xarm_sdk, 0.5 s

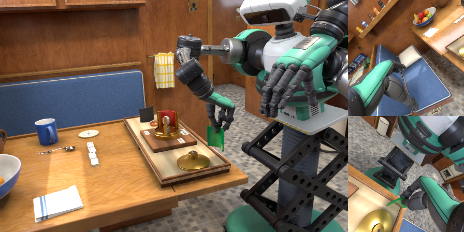R 394 83 137, 0 0 -100, -100 -2 0, 0, tips 13 39 125, 23 50 125, 6 55 125, -10 40 57, -22 41 52. L 410 400 300, 0 0 -100, -100 0 0, 96, tips 15 12 123, 21 -106 124, 4 -106 125, -13 -107 122, -28 -104 102. Base. Camera 807 832 471, -31 -89 -32, -94 35 -5
right.set_servo_cartesian([394.1, 82.7, 136.9, -179.8, -0.1, -89.1])
right.set_gripper_position(0)
right.move_thumb(13.1, 39.0, 124.9)
right.move_index(23.1, 49.7, 125.4)
right.move_middle(6.5, 54.7, 125.1)
right.move_ring(-10.0, 40.5, 57.4)
right.move_little(-21.5, 40.7, 52.1)
left.set_servo_cartesian([410.0, 400.0, 300.3, 180.0, 0.0, -90.0])
left.set_gripper_position(850)
left.move_thumb(15.1, 12.0, 123.1)
left.move_index(21.1, -105.7, 124.2)
left.move_middle(4.0, -106.2, 125.3)
left.move_ring(-12.5, -106.9, 121.5)
left.move_little(-28.1, -104.4, 102.2)
base.move(0.0, 0.0, 0.0)

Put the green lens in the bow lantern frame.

right.set_servo_cartesian([404.4, 53.3, 158.5, -180.2, 0.0, -99.9])
right.move_thumb(19.1, 59.1, 116.9)
right.move_index(22.0, 45.0, 123.3)
right.move_middle(5.7, 46.8, 121.2)
right.move_ring(-9.9, 42.6, 55.8)
right.move_little(-21.2, 41.1, 51.7)
left.set_servo_cartesian([409.9, 399.9, 300.5, 180.0, 0.0, -89.9])
